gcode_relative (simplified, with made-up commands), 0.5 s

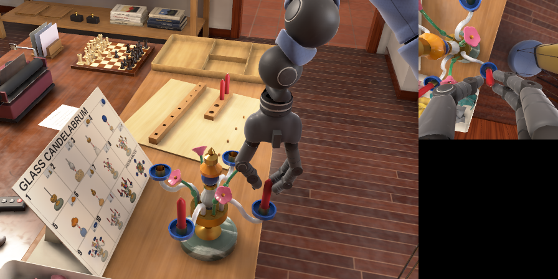R 525 -317 254, -1 2 -100, -90 43 2, 18, tips 0 -21 177, 15 19 178, -15 20 179. Base. Camera 961 223 861, -38 -71 -59, -89 46 3

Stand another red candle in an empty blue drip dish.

G91 G1 X-24.8 Y-59.5 Z50.0 A-0.3 B-0.2 C-1.2 S20.1
